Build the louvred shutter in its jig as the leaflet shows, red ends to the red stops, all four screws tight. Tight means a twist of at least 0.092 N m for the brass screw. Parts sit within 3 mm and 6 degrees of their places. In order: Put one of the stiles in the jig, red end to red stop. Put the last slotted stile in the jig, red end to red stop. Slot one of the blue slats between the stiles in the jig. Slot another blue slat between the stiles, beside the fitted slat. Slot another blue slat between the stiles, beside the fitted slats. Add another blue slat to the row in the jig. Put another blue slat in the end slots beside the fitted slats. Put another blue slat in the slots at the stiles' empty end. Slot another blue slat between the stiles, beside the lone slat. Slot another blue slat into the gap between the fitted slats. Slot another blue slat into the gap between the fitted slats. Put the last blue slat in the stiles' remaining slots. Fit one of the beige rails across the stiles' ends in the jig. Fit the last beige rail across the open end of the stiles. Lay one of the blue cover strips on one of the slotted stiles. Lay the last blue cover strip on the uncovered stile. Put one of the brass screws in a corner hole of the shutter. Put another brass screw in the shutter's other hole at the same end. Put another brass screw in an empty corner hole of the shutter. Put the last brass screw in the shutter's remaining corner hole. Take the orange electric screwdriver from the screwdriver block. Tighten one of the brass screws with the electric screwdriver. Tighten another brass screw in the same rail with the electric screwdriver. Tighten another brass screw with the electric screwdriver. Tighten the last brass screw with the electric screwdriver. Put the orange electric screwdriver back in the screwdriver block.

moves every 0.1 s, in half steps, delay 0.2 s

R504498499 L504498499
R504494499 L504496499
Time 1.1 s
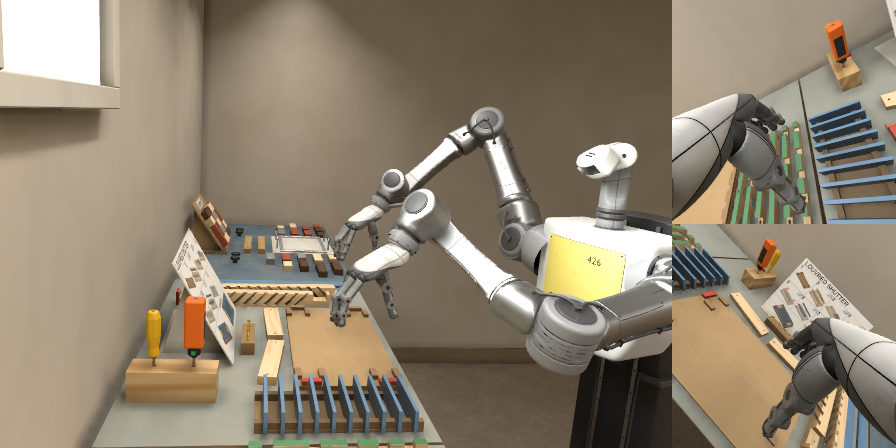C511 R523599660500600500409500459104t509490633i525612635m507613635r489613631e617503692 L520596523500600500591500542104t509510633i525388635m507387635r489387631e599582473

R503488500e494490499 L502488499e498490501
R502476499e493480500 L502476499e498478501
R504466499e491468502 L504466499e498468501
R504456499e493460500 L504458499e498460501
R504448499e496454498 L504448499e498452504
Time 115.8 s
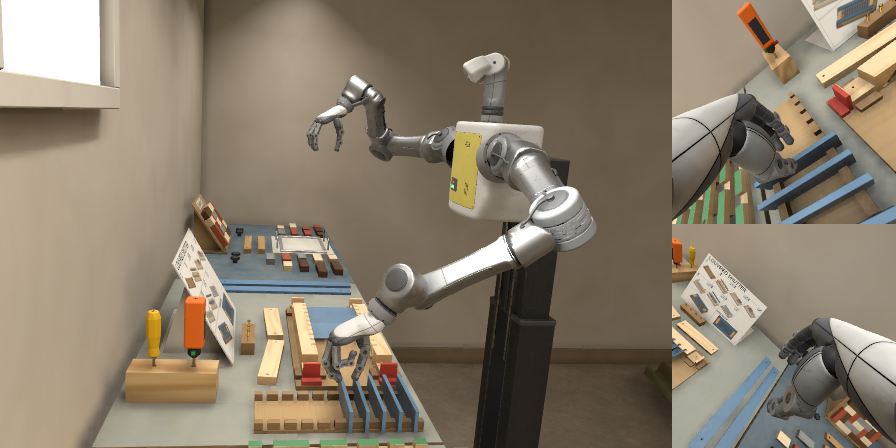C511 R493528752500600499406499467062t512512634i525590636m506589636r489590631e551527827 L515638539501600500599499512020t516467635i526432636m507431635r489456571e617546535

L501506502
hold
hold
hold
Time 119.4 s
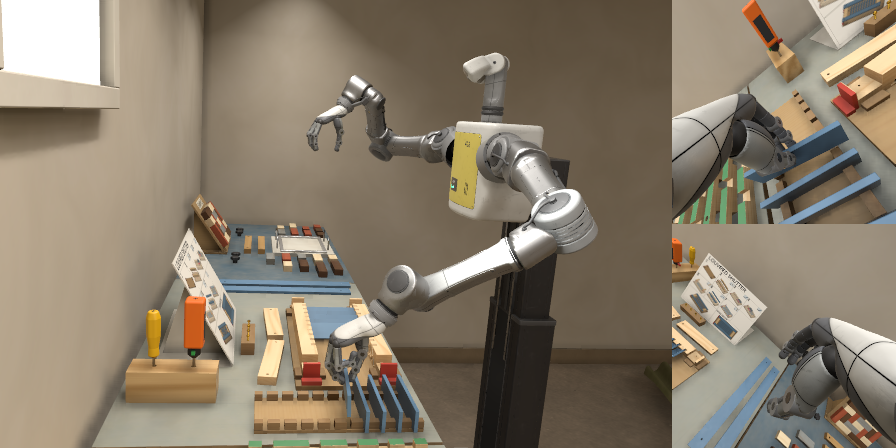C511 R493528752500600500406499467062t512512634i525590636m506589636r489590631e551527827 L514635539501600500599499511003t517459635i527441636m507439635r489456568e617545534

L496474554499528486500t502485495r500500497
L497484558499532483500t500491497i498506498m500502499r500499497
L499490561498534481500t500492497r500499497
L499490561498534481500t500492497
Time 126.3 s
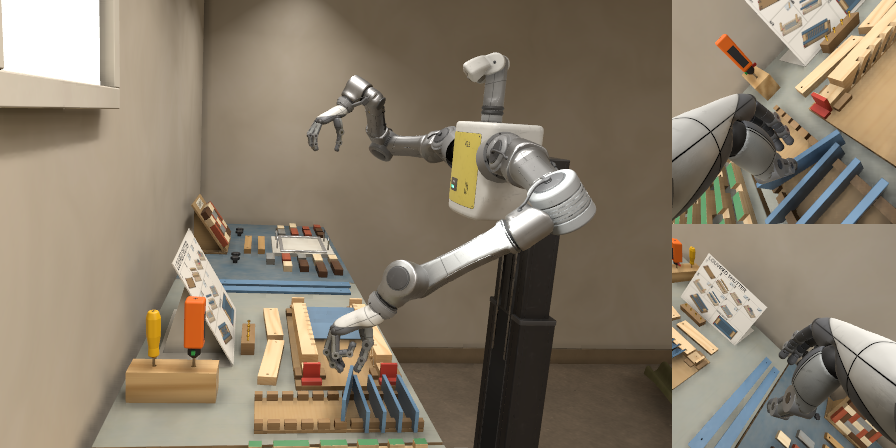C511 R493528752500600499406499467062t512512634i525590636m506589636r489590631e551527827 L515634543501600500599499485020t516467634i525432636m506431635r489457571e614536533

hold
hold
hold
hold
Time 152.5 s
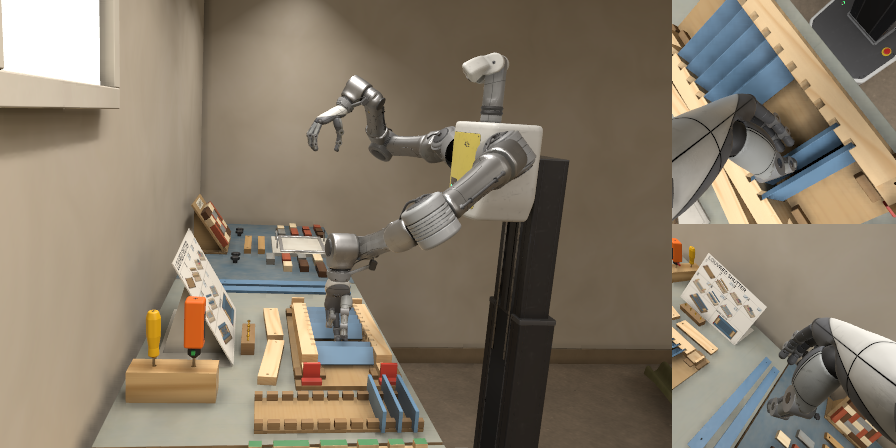C511 R493528752500600499406499467062t512512634i525590636m506589636r489590631e551527828 L513641612507576435511435425019t516467634i525432635m507432636r489456565e556553560

L510476467511474504500r500500503
L513484452514470505500
L514490443514468505500e551476455
L515492438514466505500e554472456
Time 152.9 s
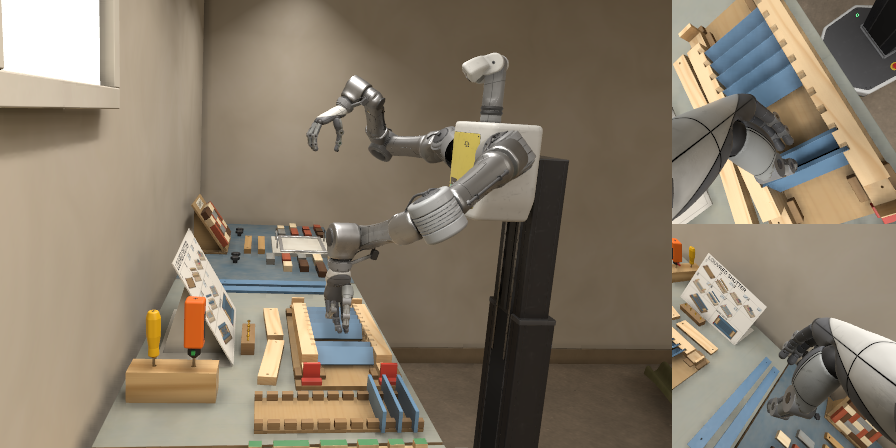C511 R493528752500600499406499467062t512512634i525590636m506589636r489590631e551527828 L514636610513579440522439424020t516468634i525432636m507431636r489456570e560550555

L515492438514466505500
L514492439515466506500
L514494443515466506500
L514496443513468507500
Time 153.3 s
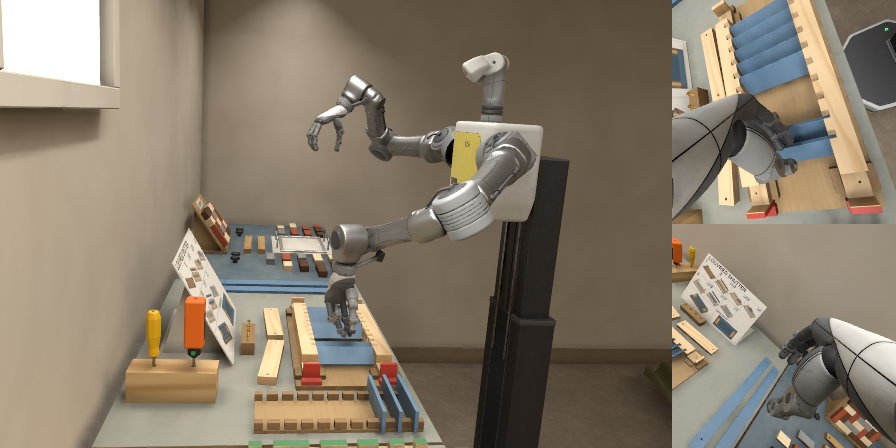C511 R493528752500600499406499467062t512512634i525590636m506589636r489590631e551527828 L517634597524586455544449426020t516468634i525432636m507431636r489456571e574543544

L512498440510468510500
L513498442510466513500
L516496442510466513500
L518496441510466513500
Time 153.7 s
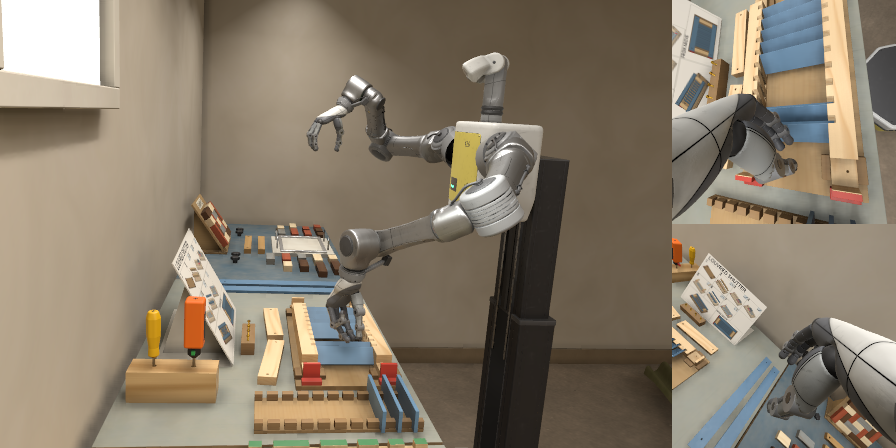C511 R493528752500600499406499467062t512512634i525590636m506589636r489590631e551527828 L520634586528591468563458434020t516468634i525432636m507431636r489456571e587539538

L516496439510468513500
L516498439510468513500
L516500439508468514500
L516500442507466512500
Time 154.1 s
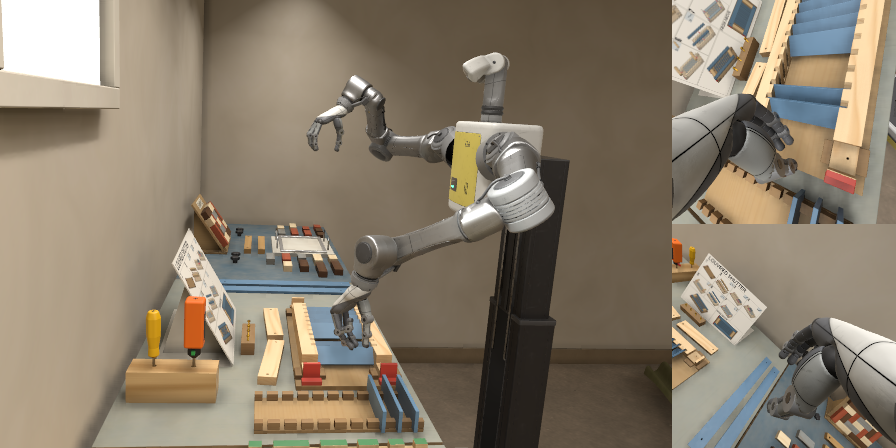C511 R493528752500600499406499467062t512512634i525590636m506589636r489590631e551527828 L522633576526594480578467447020t516468634i525432636m507431636r489456571e596536535

L516500442505466514500
L516502442504466515500
L518502441502466516500
L519502443502468516500
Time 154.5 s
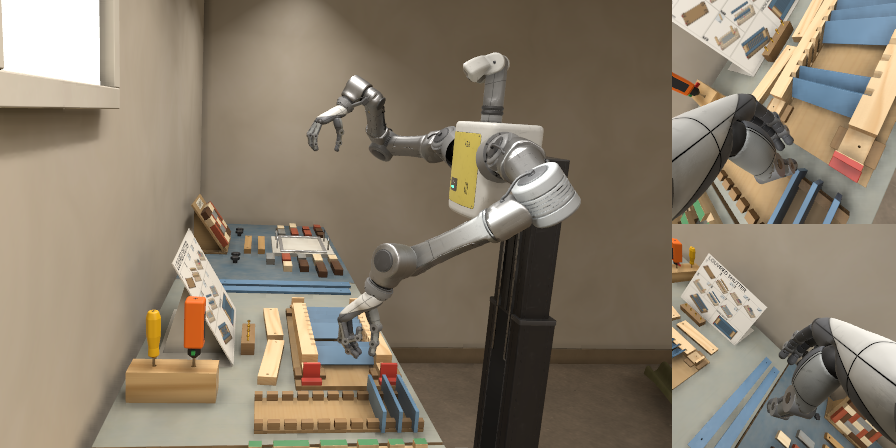C511 R493528752500600499406499467062t512512634i525590636m506589636r489590631e551527827 L525634565521597491591477466020t516468634i525432636m507431636r489456571e607532532

L518502445502468516500
L518502445502468516500
L518504448502468516500
L516512452500472513500
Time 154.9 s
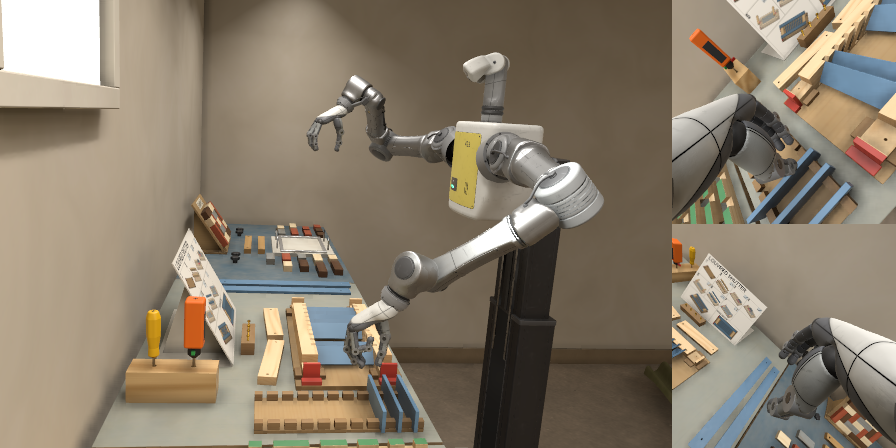C511 R493528752500600499406499467062t512512634i525590636m506589636r489590631e551527827 L528634553512599497599488488020t516468634i525432636m507431636r489456571e618532532

L512518460499476511500
L508522471499482508500
L508522481499488506500
L505518491
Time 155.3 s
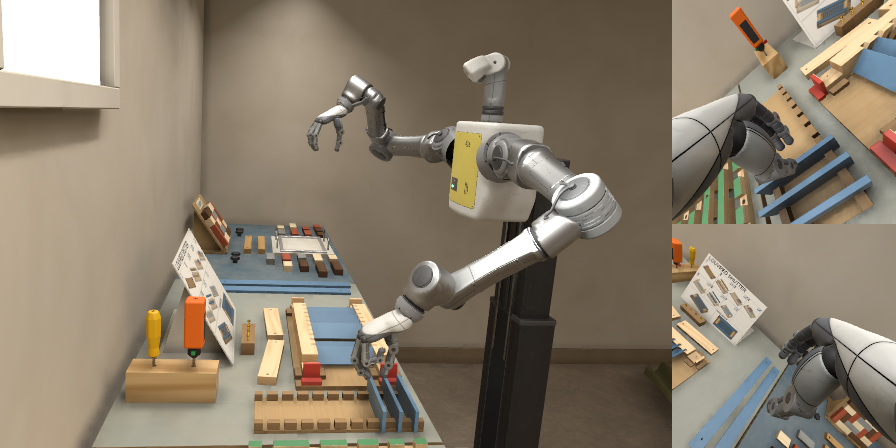C511 R493528752500600499406499467062t512512634i525590636m506589636r489590631e551527827 L530636543503600500600497508020t516468634i525432636m507431636r489456571e627538533

L504514499
L501506502
hold
hold
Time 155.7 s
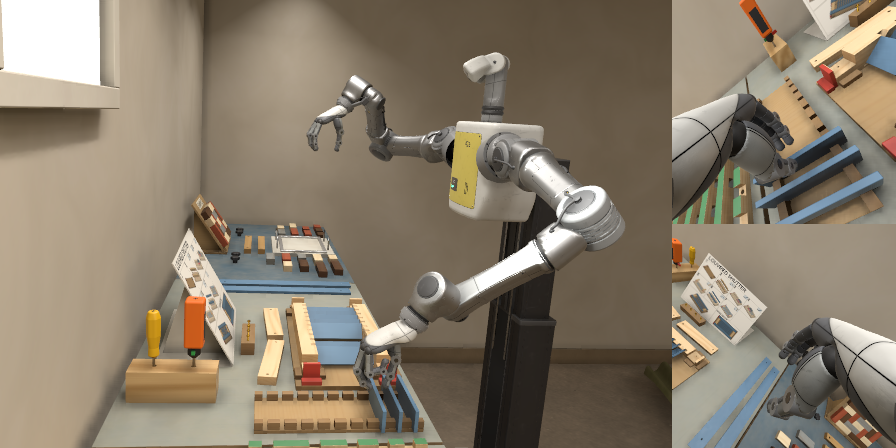C511 R493528752500600499406499467062t512512634i525590636m506589636r489590631e551527827 L531641540501600500599499513020t516468634i525432636m507431636r489456571e630544535

hold
hold
hold
L502498503
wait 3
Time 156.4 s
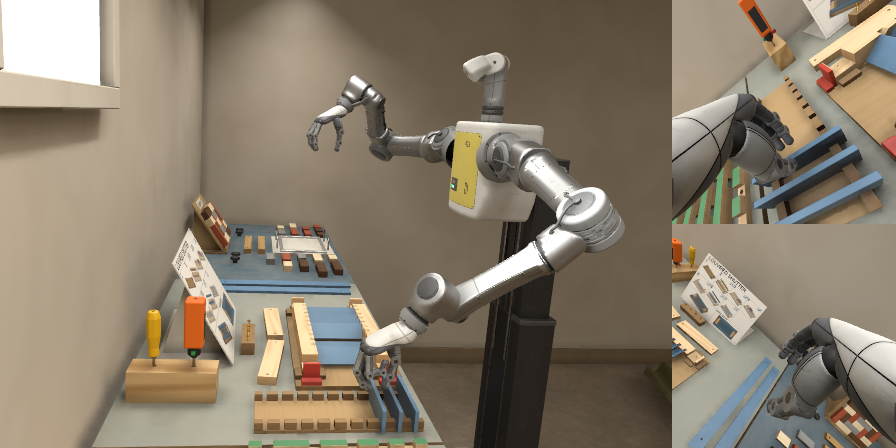C511 R493528752500600500406499467062t512512634i525590636m506589636r489590631e551527827 L531641541501600500599499513020t516468634i525432636m507431636r489456571e630544535

L500504500
L500512500501500502500
L503520500
L504524499
L504522499
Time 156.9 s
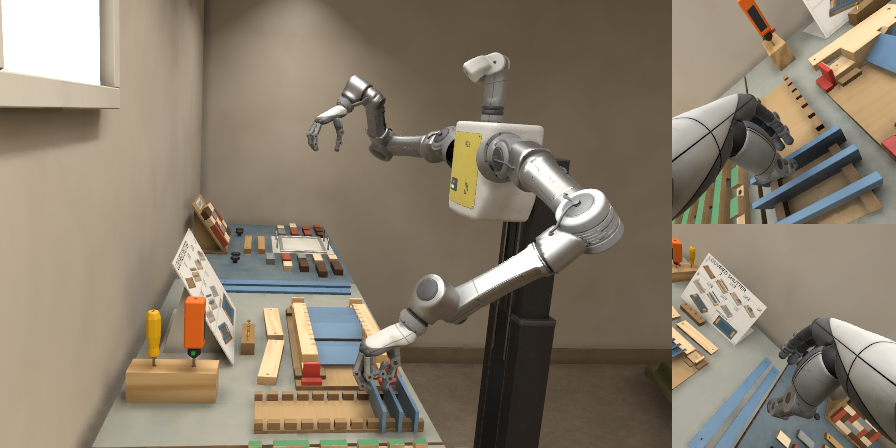C511 R493528752500600500406499467062t512512634i525590636m506589636r489590631e551527827 L531642541500600500599500513020t516468634i525432636m507431636r489456571e630545535

L500516500
L500506500
hold
hold
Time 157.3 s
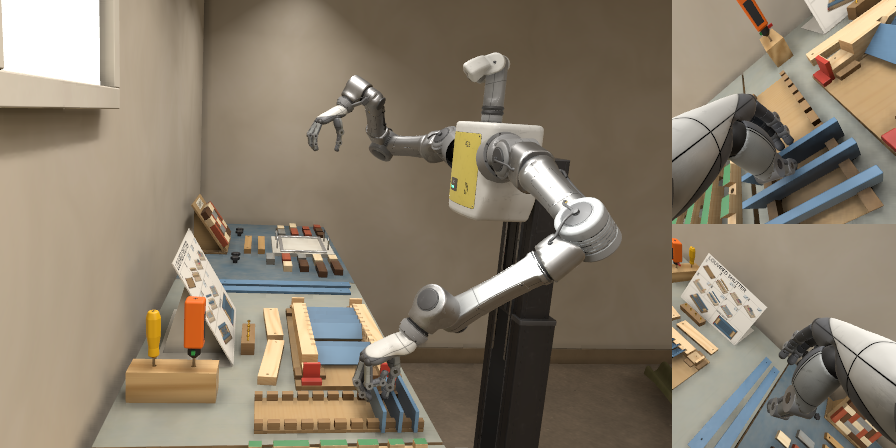C511 R493528752500600500406499467062t512512634i525590636m506589636r489590631e551527827 L531647540500600500599500513020t516468634i525432636m507431636r489456571e630550536

Lt500497500i500502500m499503500
L501496502t501494500i500505500m499506500
Li500505500m500506500
Lt501495500i500506500m500506499
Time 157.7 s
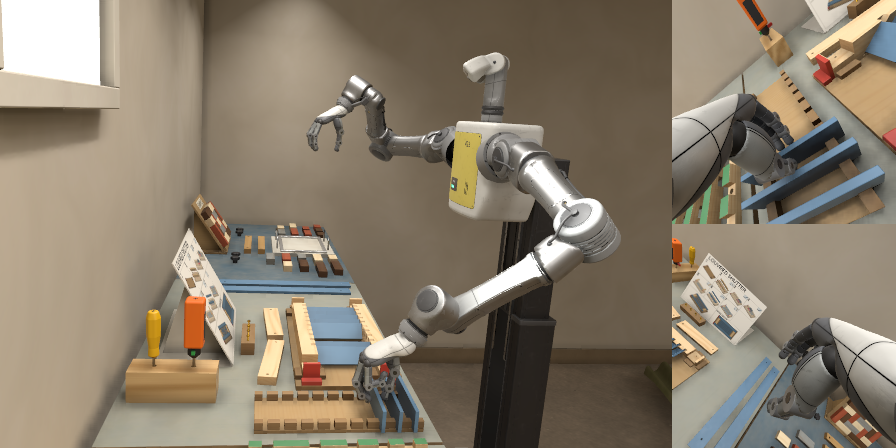C511 R493528752500600500406499467062t512512634i525590636m506589636r489590631e551527827 L531647540500600500599500513017t516466635i525433636m507433636r489456571e630550536

Lt501495500i500506500m500506499
Lt501495500i500506500m500506500
L502490503t500499500i500503500m500501500e495490496
L502482503t501493497i499503498m500502498e495482494
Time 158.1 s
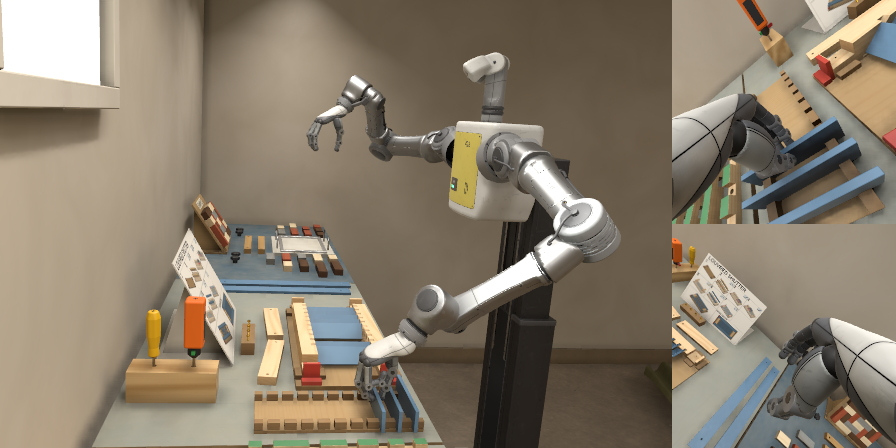C511 R493528752500600500406499467062t512512634i525590636m506589636r489590631e551527827 L531647540500600500599500513006t517461635i526440636m507440636r489456571e630550536

L501464502t501487496i499504498m499504497r500500497e497466490
L502448503t502485495i499506498m499506497
L500438513500506497500t501486495i499507497r500500497
L497436525499510496500t501487496i498508497m500507497r500500497
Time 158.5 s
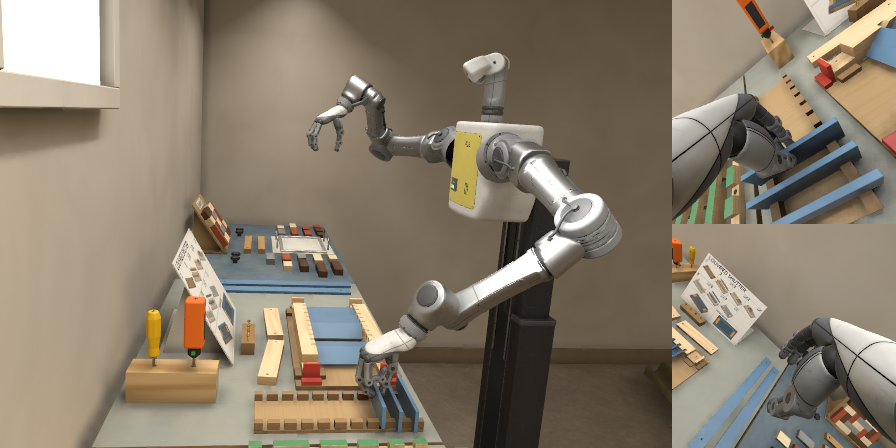C511 R493528752500600500406500467062t512512634i525590636m506589636r489590631e551527827 L531642540500600500599500513004t517460635i526440636m507440635r489456569e630543535

L490444536500516493500t501487496r500500497
L489456544499522488500t501487496r500500497
L486472554499528486500t501486495r500499497
L485482562499530483500t501486495r500499497
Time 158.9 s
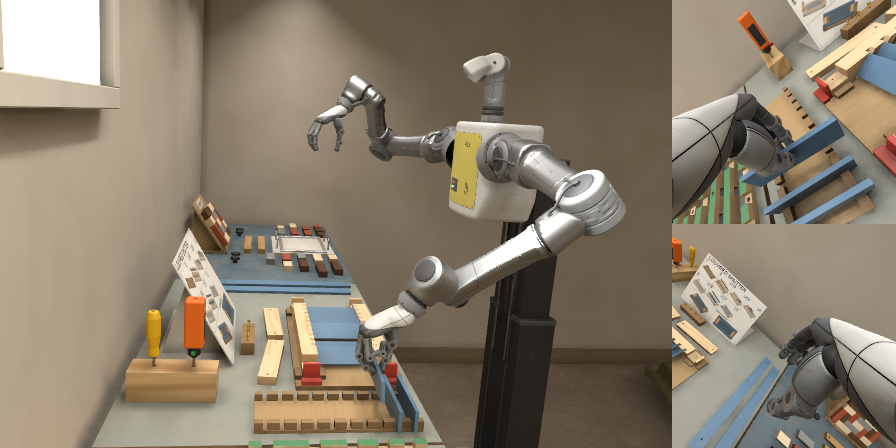C511 R493528752500600500406499467062t512512634i525590636m506589636r489590631e551527827 L529631546504600499600496505004t517460635i526440636m507441635r489456565e625531532

L484490571498532481500t501486495
L483490576498534481500t501486495r500499498
L483492576498534481500t501486495
L482494575497534482500t501486495r500499499
